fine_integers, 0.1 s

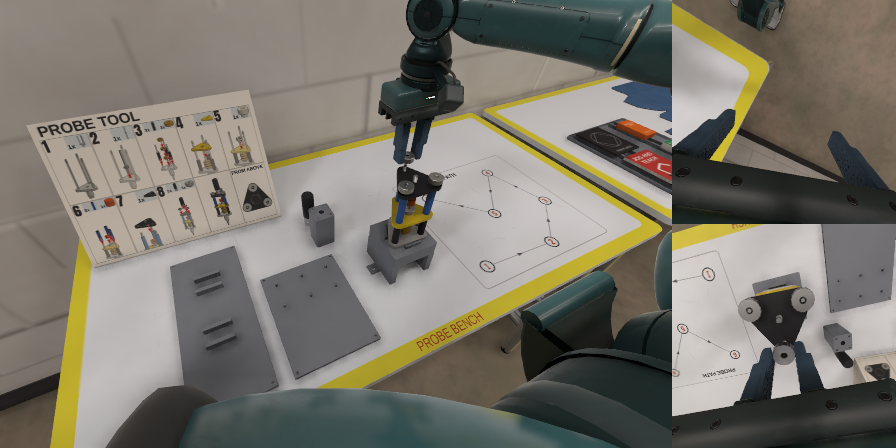R 464 -347 1056, 0 1 -100, 1 100 1, 25. L 278 360 967, 0 -1 -100, -29 96 -1, 110. Base. Head -26 46. Camera 102 -35 1356, 63 -30 -72, -43 -90 0
46362,-34744,105622,157,31406,97,2459,27797,36047,96733,4605,-31071,81,11000,0,0,0,-4498,7978

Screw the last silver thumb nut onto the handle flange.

46284,-34691,105414,158,31443,-11,34,27795,36051,96733,4607,-31072,81,11000,0,4,2,-4498,7978
